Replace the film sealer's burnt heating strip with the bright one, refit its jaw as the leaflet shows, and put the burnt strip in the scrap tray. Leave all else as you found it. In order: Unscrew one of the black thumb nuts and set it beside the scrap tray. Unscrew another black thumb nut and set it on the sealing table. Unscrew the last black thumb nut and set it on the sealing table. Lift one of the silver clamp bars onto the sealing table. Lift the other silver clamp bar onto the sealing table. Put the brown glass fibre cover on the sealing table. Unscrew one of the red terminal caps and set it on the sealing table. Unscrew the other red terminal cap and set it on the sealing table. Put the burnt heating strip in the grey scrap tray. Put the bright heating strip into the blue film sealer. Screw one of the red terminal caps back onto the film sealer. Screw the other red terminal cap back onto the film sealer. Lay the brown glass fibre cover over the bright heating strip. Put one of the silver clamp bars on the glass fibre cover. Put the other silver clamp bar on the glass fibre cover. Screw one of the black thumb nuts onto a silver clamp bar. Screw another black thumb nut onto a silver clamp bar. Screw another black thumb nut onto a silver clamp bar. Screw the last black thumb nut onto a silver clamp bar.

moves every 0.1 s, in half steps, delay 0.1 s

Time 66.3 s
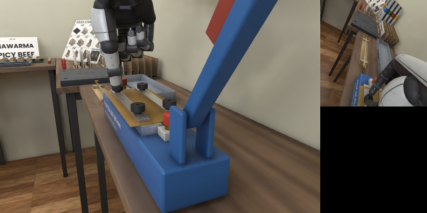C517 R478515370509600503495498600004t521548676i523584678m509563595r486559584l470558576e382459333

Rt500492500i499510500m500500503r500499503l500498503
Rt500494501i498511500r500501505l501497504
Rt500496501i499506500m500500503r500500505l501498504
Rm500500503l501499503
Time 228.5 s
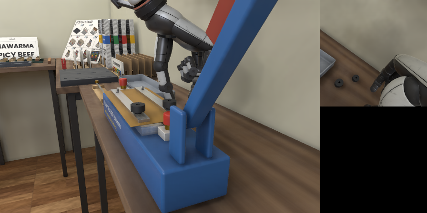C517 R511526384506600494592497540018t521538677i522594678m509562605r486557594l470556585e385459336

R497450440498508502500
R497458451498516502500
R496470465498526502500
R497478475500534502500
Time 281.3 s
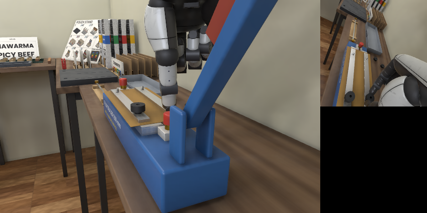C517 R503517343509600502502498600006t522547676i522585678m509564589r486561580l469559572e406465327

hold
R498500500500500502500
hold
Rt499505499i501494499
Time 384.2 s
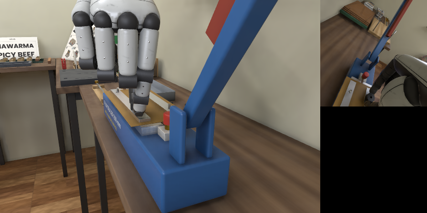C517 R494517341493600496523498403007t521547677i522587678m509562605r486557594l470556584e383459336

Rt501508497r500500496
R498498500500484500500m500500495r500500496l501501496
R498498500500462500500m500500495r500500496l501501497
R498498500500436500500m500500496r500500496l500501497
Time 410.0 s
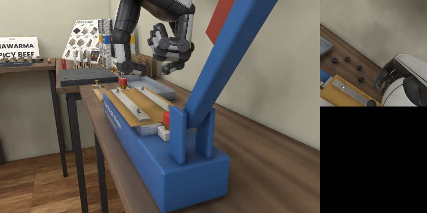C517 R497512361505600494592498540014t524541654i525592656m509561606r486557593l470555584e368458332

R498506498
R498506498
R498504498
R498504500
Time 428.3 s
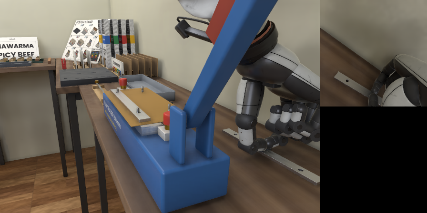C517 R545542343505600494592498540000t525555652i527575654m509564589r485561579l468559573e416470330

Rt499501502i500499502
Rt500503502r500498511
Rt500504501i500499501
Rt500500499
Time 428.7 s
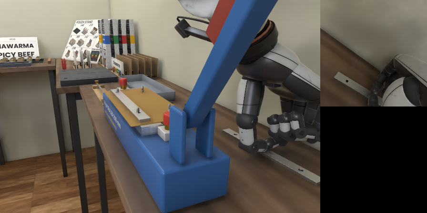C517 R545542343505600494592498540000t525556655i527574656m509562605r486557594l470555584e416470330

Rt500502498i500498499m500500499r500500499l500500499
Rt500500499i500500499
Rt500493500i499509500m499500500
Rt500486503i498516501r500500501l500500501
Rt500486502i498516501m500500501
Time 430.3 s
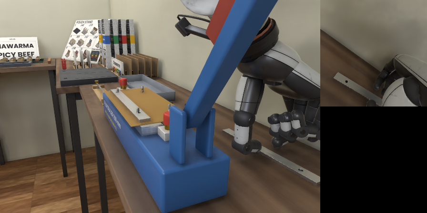C517 R545541343505600494592498540014t524541654i524592657m509562605r486557594l470555585e416470330

R462458509
R442458518
R426458525
R424456529
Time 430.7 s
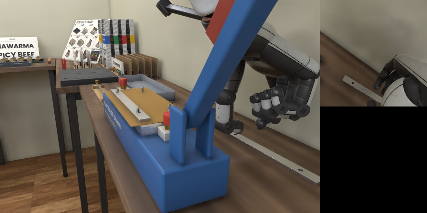C517 R535532346505600494592497539014t524541654i524592657m509562605r486557594l470555585e408466331

R427452531
R436448539
R439448546
R435456541
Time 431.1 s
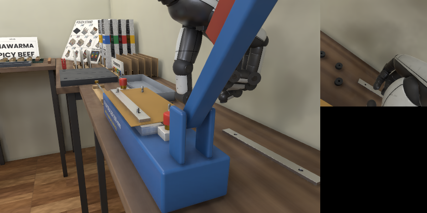C517 R521522353506600494592497539014t524541654i524592657m509562605r486557594l470555585e391460333

R429466534
R419478518500498502500
R409488506
R407498495
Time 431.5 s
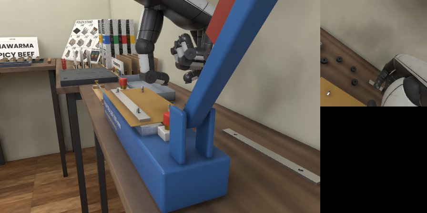C517 R504516359506600494592497540014t524541654i524592657m509562605r486557594l470555585e376458333

R410504492
R423512490
R437520488
R465526493
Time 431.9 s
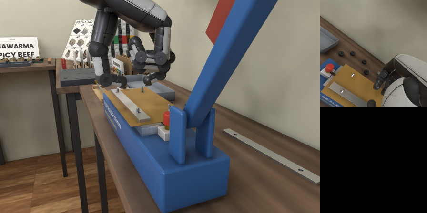C517 R486518357506600494592497540014t524541654i524592657m509562605r486557594l470555585e358459331

R488526498
R500516500
hold
hold
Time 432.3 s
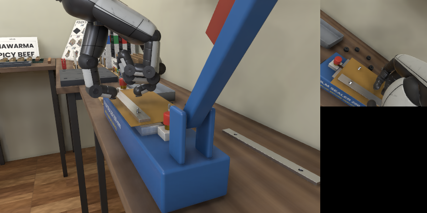C517 R484522357505600494592498540014t524541654i524592657m509562605r486557594l470555585e354460331

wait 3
R500500500
hold
hold
R502502498
R502504498
R502504498
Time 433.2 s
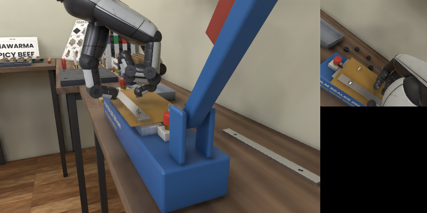C517 R484522357505600494592498540014t524541654i524592657m509562605r486557594l470555585e354460331

R502504498
hold
R500500498
hold
hold
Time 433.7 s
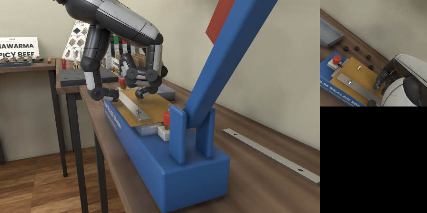C517 R484523356505600494592498540014t524541654i524592657m509562605r486557594l470555585e355459331

hold
R498500500
R498502500
hold
R500502500
R500502498
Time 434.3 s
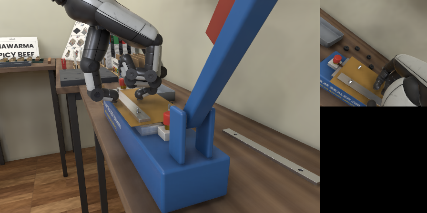C517 R484523356505600494592498540014t524541654i524592657m509562605r486557594l470555585e355459331

R500504498
hold
R500502500
R500502500
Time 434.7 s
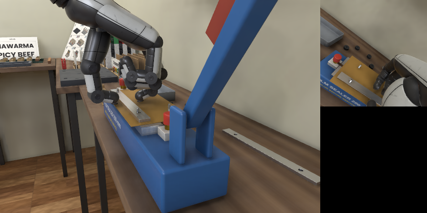C517 R484524356505600494592498540014t524541654i524592657m509562605r486557594l470555585e355459331

R500504500
hold
R500500500
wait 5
Rt500501500i500498500
Rt500504500i500495500
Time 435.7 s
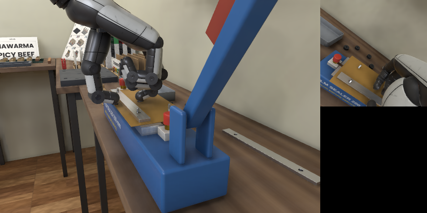C517 R485524356505600494592498540014t524541654i524592656m509562605r486557594l470555585e355459331

hold
Rt500504500i501495500
Ri501496500
Rt500502500i501496500
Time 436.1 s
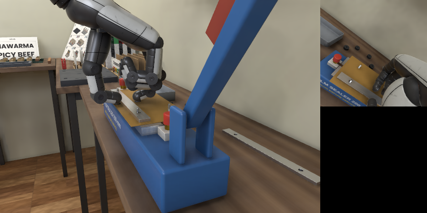C517 R485524356505600494592498540007t524546655i525586656m509562605r486557594l470555585e355459331

R498498500t500503500i500496500
Rt500503500i500496501
Rt500498500i500496501
Rt500500499i500499500
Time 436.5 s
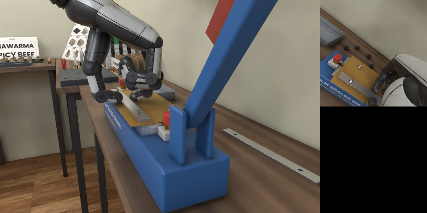C517 R484524356505600494592498540002t524548655i526582657m509562605r486557594l470555585e355459331

R500502500t500503498i500498498m500500499r500500498l501501499
Rt500505499i500498498m500500496r500500496l501501496
Rt501506499i501496498m500499495r500500496
Rt501506498i501495498m500500495r500500496l500500496
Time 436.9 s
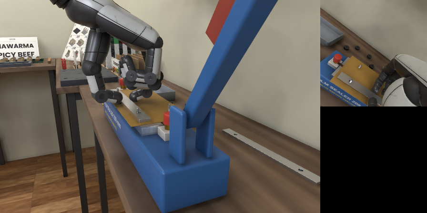C517 R484524356505600494592498540003t524548654i526581656m509562603r486557591l470556582e355459331

R500502500t501506498m500500495r500500496l500501496
Ri501494497m500500496r500501496
Rt501507497m500500496r500501496l501501497
Rm500500496r500501496l500501497
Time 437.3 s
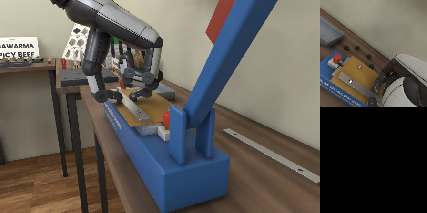C517 R484524356505600494592498540002t524548655i526581657m509562597r486557586l470557578e355459331

Rm500500496r500501496l500501497
Rm500500496r500501497l500501497
Rm500501497r499501497
hold
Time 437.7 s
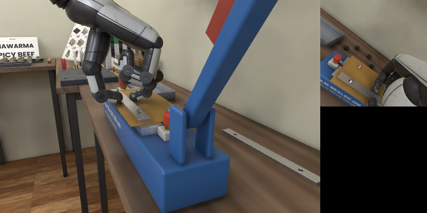C517 R484524356505600494592498540002t524548655i526581657m509562591r486558581l469559574e355459331

Rm500502498r499502499l500501499
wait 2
R500500500
R500498498
R500496498
R500494498
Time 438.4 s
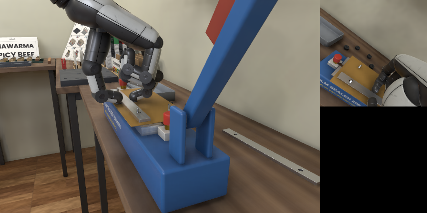C517 R484524356505600494592498540003t524548655i526581657m509564589r485560580l469560573e355459331

R500490500
R500488500
R500488500
R500488498
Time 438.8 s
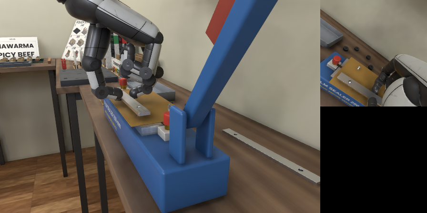C517 R484522356505600494592498540003t524548655i526581657m509564589r485560580l469560573e355459331

R500486498
R500486498
R500488500
R500490500
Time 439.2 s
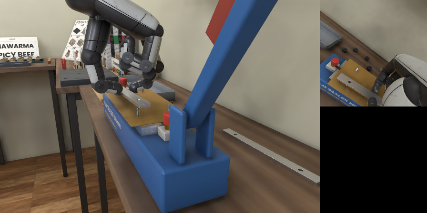C517 R485520356505600494592498540003t524548655i526581657m509564589r485560580l469560573e355459331

R498492500
R498496500
hold
hold
R504492503
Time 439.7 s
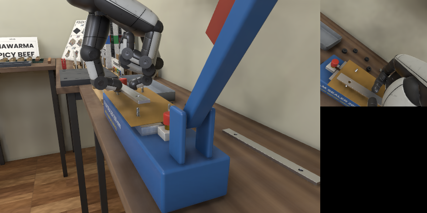C517 R484518356505600494592498540003t524548655i526581657m509564589r485560580l469560573e355459331

R509486506
R523486506
R537490509
R549492509
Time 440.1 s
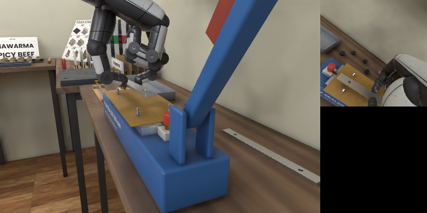C517 R488516357505600494592498540003t524548655i526581657m509564589r485560580l469560573e357459331

R555496508
R560498505
R562500505
R562502505
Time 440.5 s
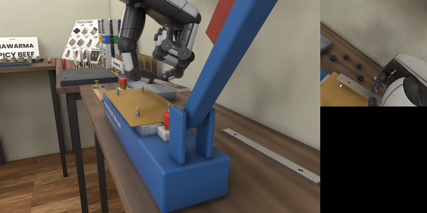C517 R500516359504600493592499540003t524548655i526581657m509564589r485560580l469560573e370458332

R562504503
R559510491
R553518475
R547526466
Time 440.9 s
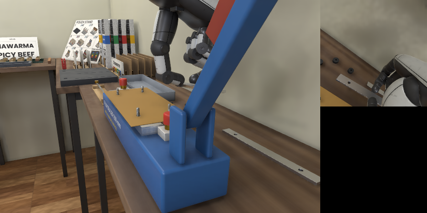C517 R514517359504600493592499540003t524548655i526581657m509564589r485560580l469560573e383459333

R541528463
R538530462
R536532460
R534532459
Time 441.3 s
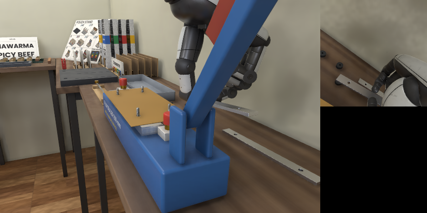C517 R522523352504600494592499540003t524548655i526581657m509564589r485560580l469560573e393461333

R534534461500502498500
R530538459
R521542461
R516542468
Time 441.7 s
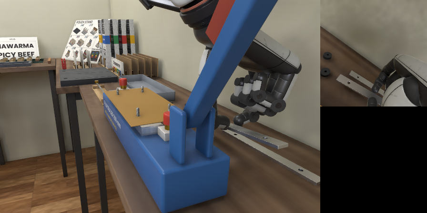C517 R530532342504600494592499540003t524548655i526581657m509564589r485560580l469560573e401463331

R512538482
R506528491
R498518498
R496508499
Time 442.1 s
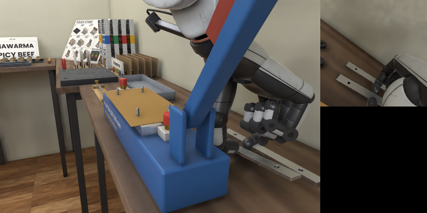C517 R533540339504600494592498540003t524548655i526581657m509564589r485560580l469560573e405465329

hold
Ri501495498r500501499
hold
hold
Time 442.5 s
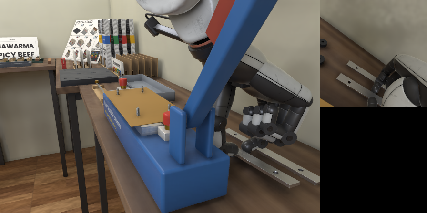C517 R533541339505600494592498539003t524548655i526581657m509564589r485561580l469560572e405464329

hold
hold
R498496502
hold
hold
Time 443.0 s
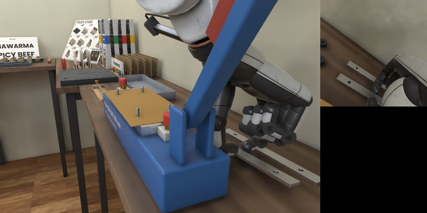C517 R533541339505600494592498539003t525548655i526582657m509564589r486561579l469560572e405464329

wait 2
R498500498
R498502498
R498502500
R498502502
R498502500
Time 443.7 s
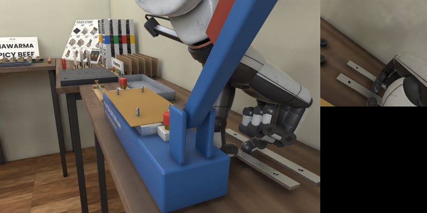C517 R533541339505600494592498539003t525548655i526582657m509564589r486561579l469560572e405464329

hold
R498500500
R498502500
R498502500
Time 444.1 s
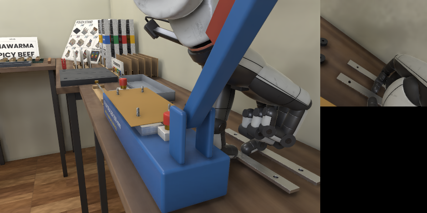C517 R532542339505600494592498539003t525549654i526582657m509564589r486561579l469560572e405464329

R498502500
hold
R498502502
R498498500
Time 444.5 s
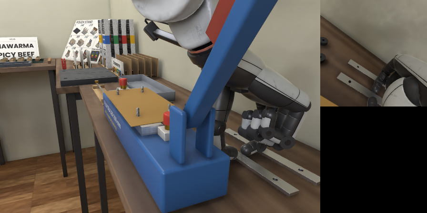C517 R532543339505600494592498539003t525549654i526581657m509564589r486561579l469560572e405464329

hold
hold
hold
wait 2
Rt500503499i500497499
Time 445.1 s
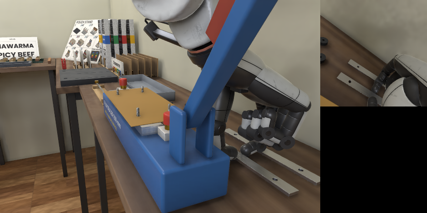C517 R532543339505600494592498539003t525549654i526581657m509564589r486561579l469560572e405464329

Rt500501500i500499500
Rt500499500i500501500
Rt500498500i500502500
Rt500497500i500503500
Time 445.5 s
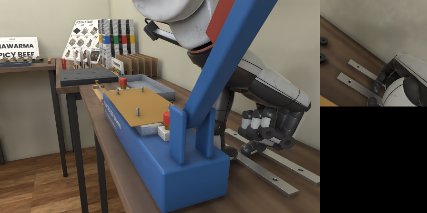C517 R532543339505600494592498539003t524548655i526582657m509564589r486561579l469560572e405464329

Rt500495500i499506500m500499503r500499502l500499502
R498498502t500494500i499508500m500498509r500499505l501497504
Rt500497500m500497511r500499504l501497508
Rm500499510r500498508l501499504
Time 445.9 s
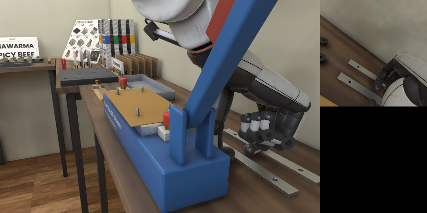C517 R532543339505600494592498539012t524542655i525590657m509562595r486559583l469557576e405464329

Rm499500507r500500506l500500502
Rr500501505l500500502
Rm500501502r500500503
Rl501500502
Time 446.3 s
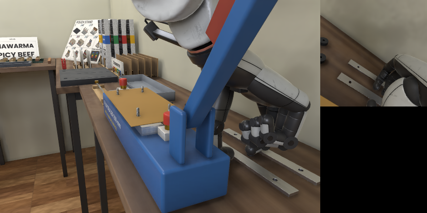C517 R532543339505600494592498539013t524542655i525591657m509561604r486559590l469557580e405464329

Rm500500501r500499502l501500502
Rr500499502l500500502
Rl500500502
Rl500499502
R498492500l501499501
R498484500l501499501
R497468504
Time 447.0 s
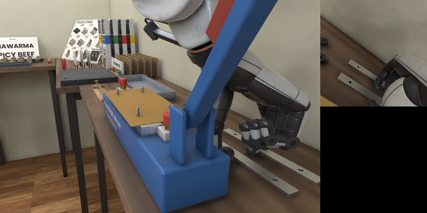C517 R532542339505600494592498539013t524542655i525591657m509562605r486557594l469556584e405464329

R492454511
R483444523
R473440534
R462440540
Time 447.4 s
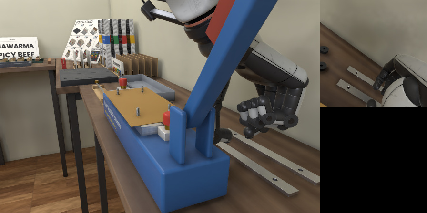C517 R531534342505600494592498539013t524542655i525591657m509562605r486557594l470555585e401463330

R452442540
R450440540
R450440540
R442448538500498502500
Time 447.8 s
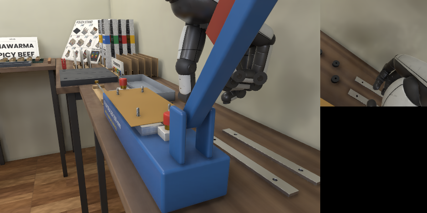C517 R523523349505600494592497539013t524542655i525591657m509562605r486557594l470555585e391460332

R429462532
R418478524
R414488513
R421494508
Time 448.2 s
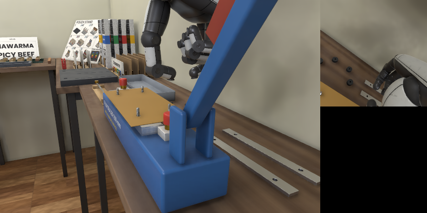C517 R507513357506600493592497540013t524542655i525591657m509562605r486557594l470555585e377458333

R430494505
R446496506
R464496506
R479500504
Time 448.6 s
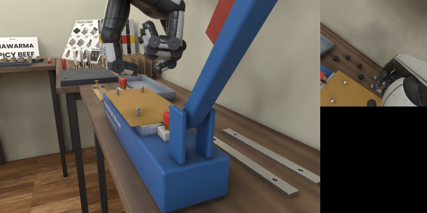C517 R492511358506600494592497540013t524542655i525591657m509562605r486557594l470555585e362458332

hold
R498500500
hold
hold
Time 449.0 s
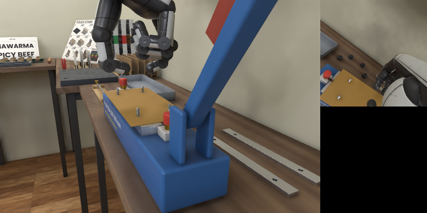C517 R489511359505600494592498540013t524542655i525591657m509562605r486557594l470555585e360459331

Rt500499501i499502502m500500501
Rt500490511i499513513m499501513
Rt499470522i499533521m498520549
Rt500458519i504546515m499552565
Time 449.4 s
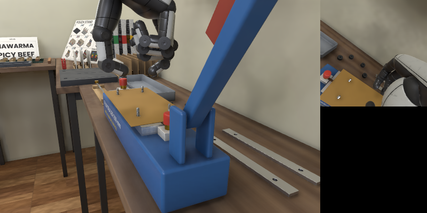C517 R489511359505600494592498540025t524535663i524602668m508561616r486557594l470555585e360459331

Rt499459507i509537504m499581550
Rt498475499i504519498m501554521
Rt498488498i505507499m502532502
Rt499494499m502513499
